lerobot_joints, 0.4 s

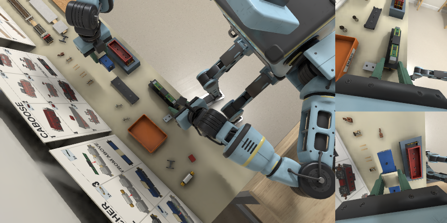R joints 135 36 -92 79 -81 97 -55, 600 -234 95, 0 1 -100, -99 -14 0, 34. L joints 114 49 -86 120 94 -45 -14, 464 53 21, 10 -72 -69, -99 -15 1, 35. Torso joints 329. Camera 681 310 888, -19 -28 -94, -83 56 1
{"right_j1.pos": 134.7, "right_j2.pos": 35.8, "right_j3.pos": -92.2, "right_j4.pos": 78.9, "right_j5.pos": -80.9, "right_j6.pos": 96.6, "right_j7.pos": -54.8, "right_grip.pos": 31, "left_j1.pos": 113.5, "left_j2.pos": 49.0, "left_j3.pos": -86.5, "left_j4.pos": 120.4, "left_j5.pos": 94.4, "left_j6.pos": -44.6, "left_j7.pos": -14.5, "left_grip.pos": 31, "t1.pos": 328.9}

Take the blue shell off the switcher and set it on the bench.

{"right_j1.pos": 129.9, "right_j2.pos": 37.9, "right_j3.pos": -93.4, "right_j4.pos": 78.7, "right_j5.pos": -84.4, "right_j6.pos": 92.2, "right_j7.pos": -57.4, "right_grip.pos": 0, "left_j1.pos": 113.4, "left_j2.pos": 49.1, "left_j3.pos": -86.4, "left_j4.pos": 120.5, "left_j5.pos": 94.5, "left_j6.pos": -44.4, "left_j7.pos": -14.7, "left_grip.pos": 0, "t1.pos": 328.9}
